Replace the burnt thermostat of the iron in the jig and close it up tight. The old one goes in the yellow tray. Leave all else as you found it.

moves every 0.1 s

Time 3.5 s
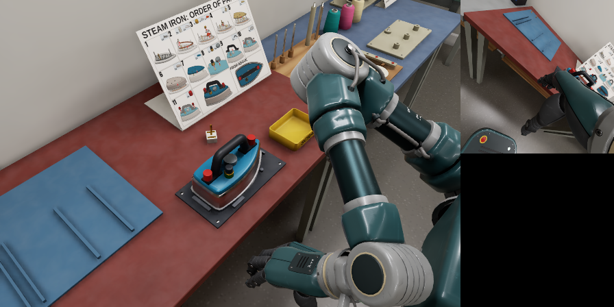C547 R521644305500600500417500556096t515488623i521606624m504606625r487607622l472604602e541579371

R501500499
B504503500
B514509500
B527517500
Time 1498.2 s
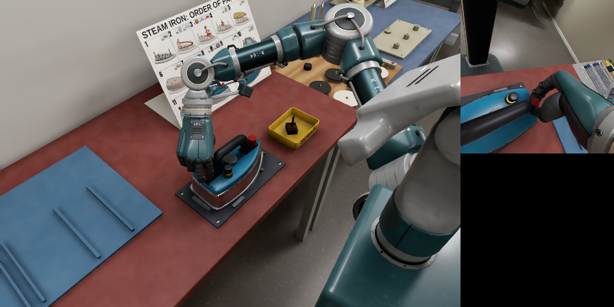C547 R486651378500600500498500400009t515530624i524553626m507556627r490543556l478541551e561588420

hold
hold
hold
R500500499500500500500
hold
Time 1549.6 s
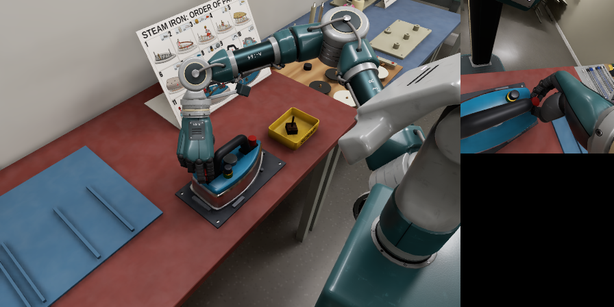C547 R486651378500600500502500400011t513531624i524557625m506557625r490543556l478541551e559590420

R500499498
hold
Rt503508498i499496499m500498499
Rt501503500i500499500m500499500
Rt500499500i500501500m500501500
Rt500499500i500501500m500501500
Rt500499500i500502500m500502500
Rt500498500i500503500m500503500
Rt501496500i500507500m500507500r500499501l500499501
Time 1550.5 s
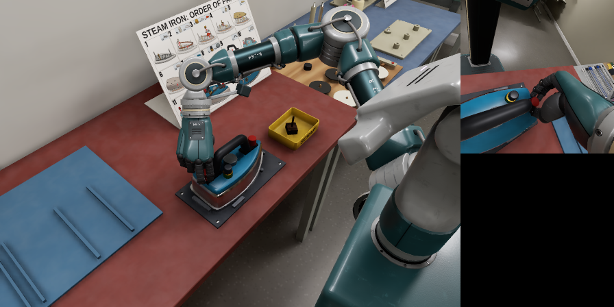C547 R486651378500600500501500400017t513528624i525560625m506559625r490543556l478541551e560590420

Rm500507500r500498504l500499504
Rt502499500i499505500l500499503
Rt501502500r500497504l501499505
R501500499501499500500t501502500m500501500r500499505
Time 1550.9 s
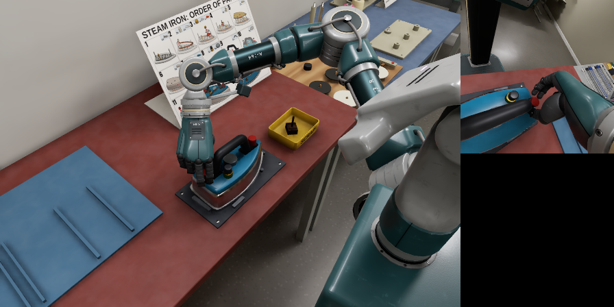C547 R486651378500600500501500400026t515526624i524566625m506566625r490540561l478540555e560590420

R501500499501492500500l500499504
R501500498500485500500r500501503l500500502
R500500498500483500500l500500502
R500499498500482500500r500500501
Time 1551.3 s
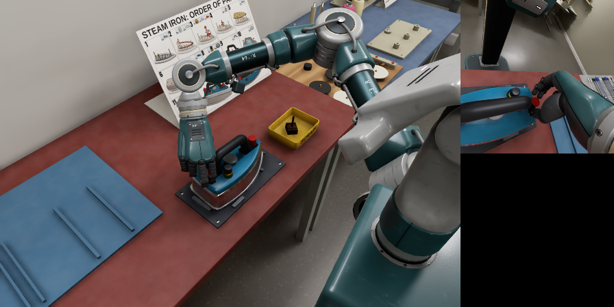C547 R486651378500600500519500402025t515527624i524567625m506567625r490540565l479539559e555591419

R501499498500482500500
R501500499500482500500
R501500499500482500500
R500500499501482500500
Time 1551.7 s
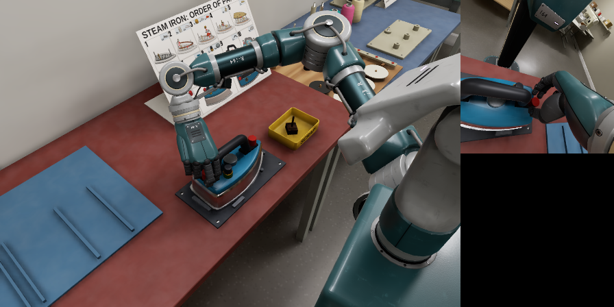C547 R487651378499600500545500411025t515527624i524567625m506567625r490540566l479539560e549592418

R500500499501482500500
R500500498500483500500
R501500498500483500500
R501500499501482500500
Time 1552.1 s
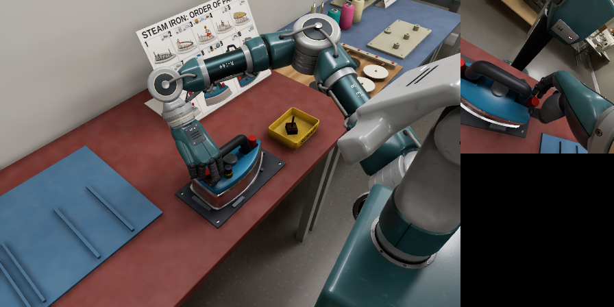C547 R487651378499600500567500426025t515527624i524567625m506567625r490540566l479539560e544592416

R500499499501482500500e487497493
R500499498500482500500
R501500499500482500500
R501500499500484500500
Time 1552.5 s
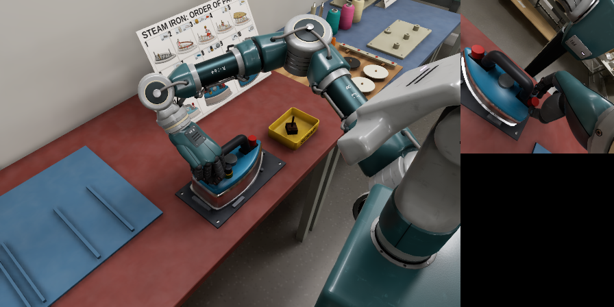C547 R487651378499600500585501447025t515527624i524567625m506567625r490540566l479539560e539591413

R500500499501490500500
hold
hold
Rt500503500i500497500m500498500
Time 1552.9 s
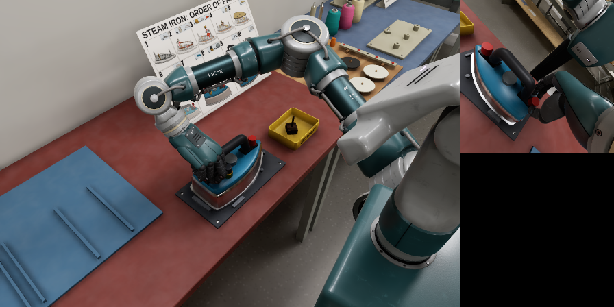C547 R487651378499600500589501455025t515527624i524567625m506567625r490540566l479539560e537591412

Rt500505500i500495500m500495500
Rt500505500i500495500
Rt500499500i500495500m500495500
R501499498t500499500i500495500m500495500
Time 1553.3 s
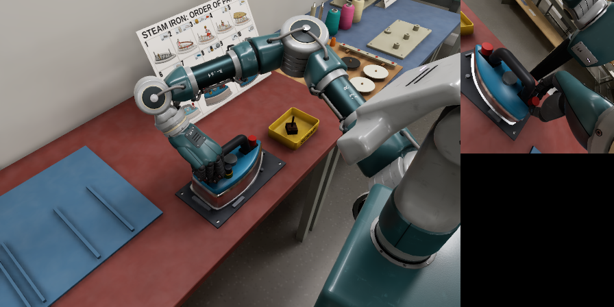C547 R486651378499600500589501454017t515529625i524561625m506561625r490540566l479539560e537591412

Ri500495500m500495500
Ri500494500m500495500
Rt500503500i500499500m500499500
Rt500510497i499496498m500498498l500500499
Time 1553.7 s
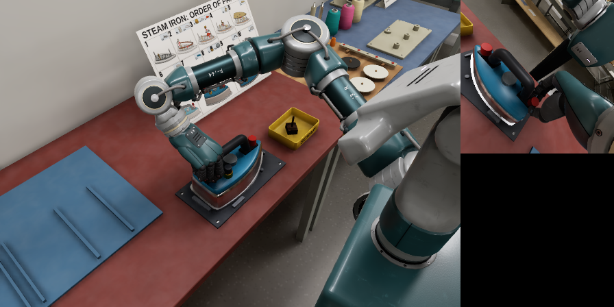C547 R487651378499600500589501454014t515528625i524557626m506557626r490540566l479539560e538591412

Rt501518495i498493497m499494497r500500497l500500497
Rt502521494i498490496m499491496l501500497
Rt501517495m499490496r500500497
Rr500500497l501501498
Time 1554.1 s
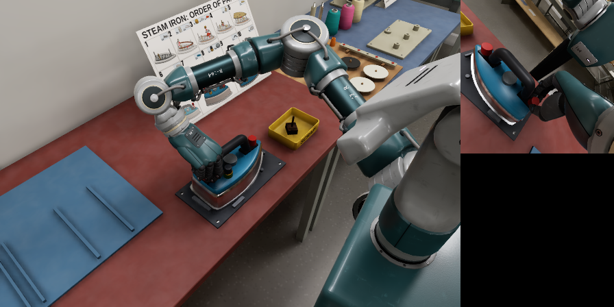C547 R487651378499600500589501454007t516533624i524555625m505555625r490540562l479539557e537591412

Rl500500498
R501500499500502500500m500492496r500500497l500500498
R501499499500505500500r500500497l500500498
R501499499500507500500
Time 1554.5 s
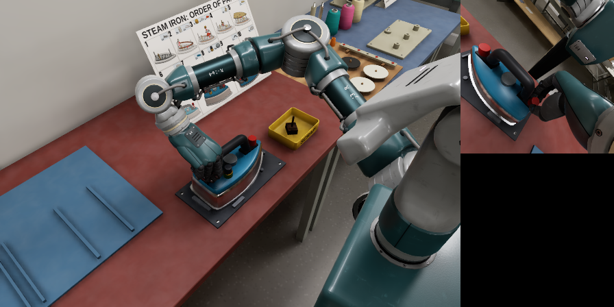C547 R487651378499600500587501450007t515532624i524554625m505555625r490540559l479540554e538591413

R501499499500507500500t501517494r500501498l500501498
R501499499500507500500
R501499498500507500500
R501499498501507500500r499501499l500501499
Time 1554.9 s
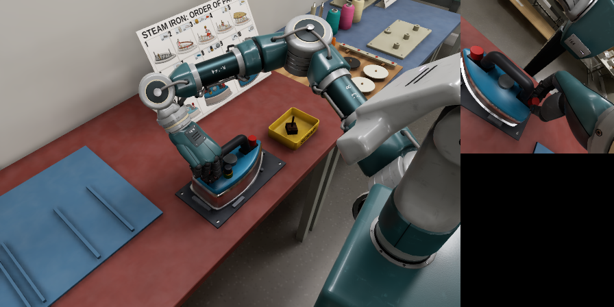C547 R487651378499600500581501441007t513533624i524554624m506555625r490541557l479541552e540592414

R501499498501507500500
R501499498500504500500
Rt504517495i498494498r500502499
hold
hold
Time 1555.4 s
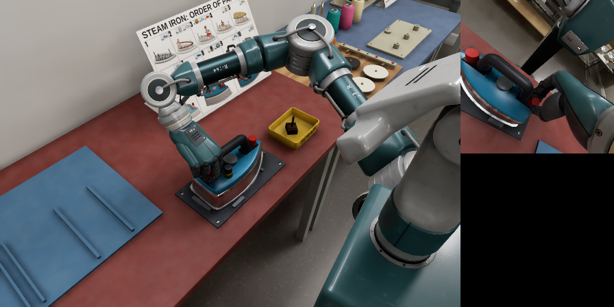C547 R487651378499600500578500437007t513532624i523554625m506555625r490543556l478542552e541592414

R501499498500503500500
R501499498500506500500
R501499498500507500500
R501499498501507500500t506518494m500491495l500500499
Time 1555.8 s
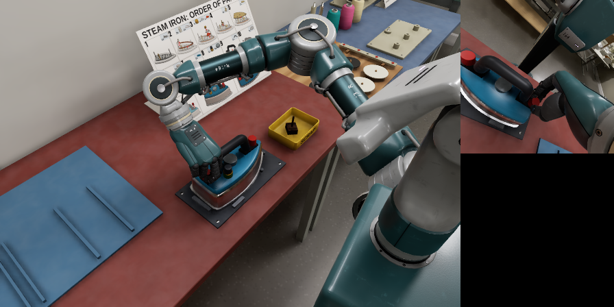C547 R487651378500600500573500432007t512532624i523553625m506555625r490543556l478542551e542592415

R501499498501507500500
R500499498500507500500
R500499499500507500500
R501499499500507500500
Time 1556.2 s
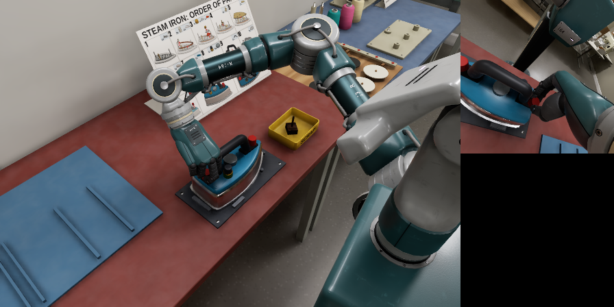C547 R487651378500600500566500425007t512533624i523553625m506556625r490543556l478542551e544592416

R501499498
hold
Rt508517495
hold
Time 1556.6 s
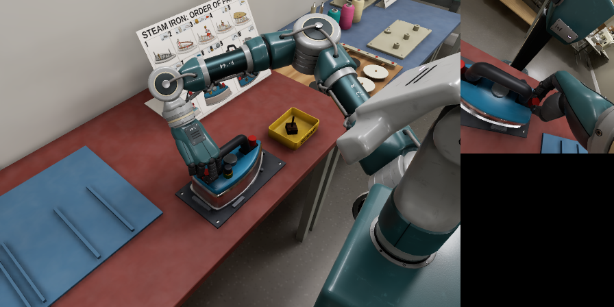C547 R487651378500600500563500422007t512533624i523553625m506556625r490543556l478542551e545592416

R501499498500501500500
R501499498500503500500
R501499498501505500500
R501499498501507500500t508518494e505497501
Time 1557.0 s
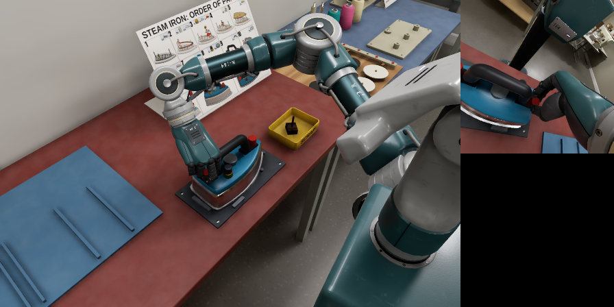C547 R487651378500600500560500420007t513532624i523553625m506556625r490543556l478542551e545592416

R501499498500507500500
R501499498500507500500
R501499498500507500500
R501499498500507500500
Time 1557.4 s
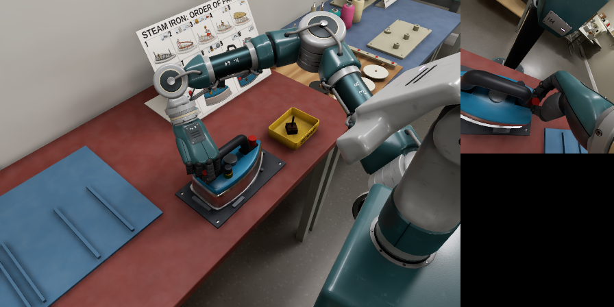C547 R487651378500600500551500414007t513532624i523553625m506556625r490543556l478542551e548591417

R501499498500507500500
Rt509518494m499490495
hold
hold
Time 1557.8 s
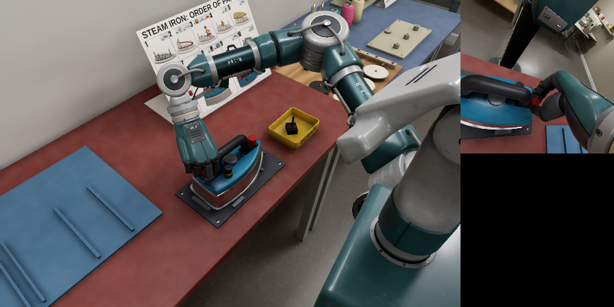C547 R487651378500600500546500411007t513533624i523553625m505555625r490543556l478542551e549591418

R501499498501504500500
R501499499501507500500
R501499499500507501500
R501499499500507500500
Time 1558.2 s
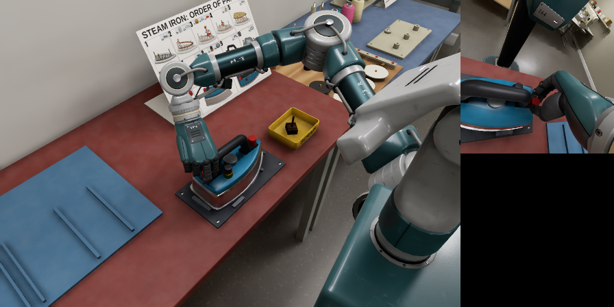C547 R487651378500600500539501408007t513533624i523553625m505555625r490543556l478542551e551591418

R501499498500507500500
R501499498500507500500
R501499498500507500500
R501499498501507500500
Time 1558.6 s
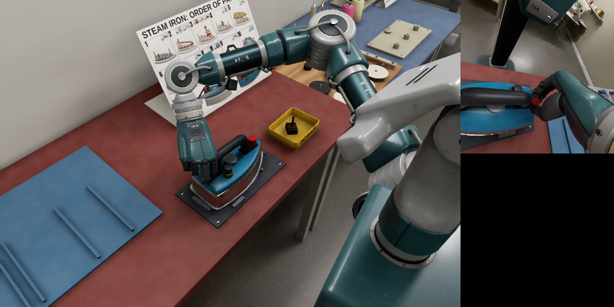C547 R486651378500600500530500405007t513533624i523553625m505555625r490543556l478542551e553591419

hold
R501499498500502500500t510518494
hold
hold
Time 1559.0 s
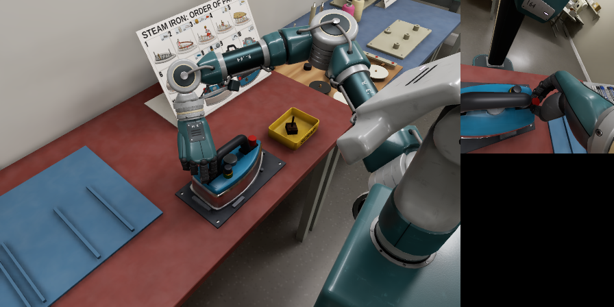C547 R486651378500600500526500403007t513533624i523554625m505555625r490543556l478542551e554591419

R501499498500503500500
R501499498500506500500
R501499498501507500500
R501499498501507500500
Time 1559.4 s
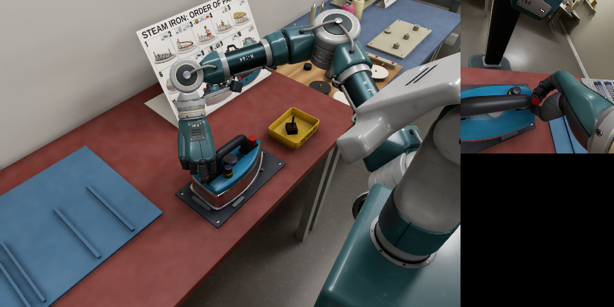C547 R486651378500600501520501402007t513533624i523554625m505555625r490543556l478542551e555591420

R501499498500507500500
R501499499500508500500
R501499499500508500500
R501499498500507500500
